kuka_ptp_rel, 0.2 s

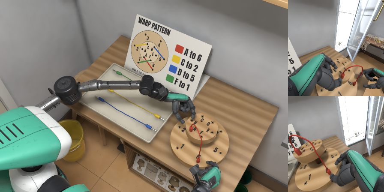R joints 86 90 -83 105 -82 21 -130, 592 -355 87, 33 70 -64, 91 -42 0, 19, tips 15 23 124, 15 71 125, 7 43 74, -10 40 66, -22 40 59. L joints 108 2 -82 55 92 -45 51, 656 -204 203, -16 -65 -74, -97 26 -1, 20, tips 15 -23 124, 15 -71 126, 6 -44 74, -10 -40 66, -21 -39 59. Torso joints 156. Base. Camera 60 -647 1356, 38 45 -80, 72 -69 -5

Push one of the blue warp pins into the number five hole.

R: PTP_REL {A1 0.00, A2 0.05, A3 0.08, A4 -0.10, A5 0.39, A6 0.10, A7 -0.39}
R: GRIP(18.3)
L: GRIP(18.9)
